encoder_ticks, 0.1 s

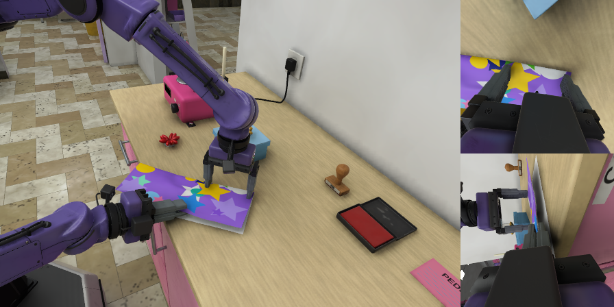R joints 54 15 85 82 -47 29 -7, 547 153 19, 65 73 -23, 0 -31 -95, 5. L joints 108 -4 -8 58 28 -60 100, 630 256 22, 0 -1 -100, 100 1 0, 94. Torso joints 790. Camera 759 -252 517, -20 77 -60, 95 30 7
2661,2218,3016,2977,1517,2374,1972,5,3279,2005,1953,2708,2369,1365,3188,94,790

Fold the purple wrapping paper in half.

2662,2216,3015,2973,1519,2373,1971,0,3277,2007,1952,2707,2368,1369,3185,94,790
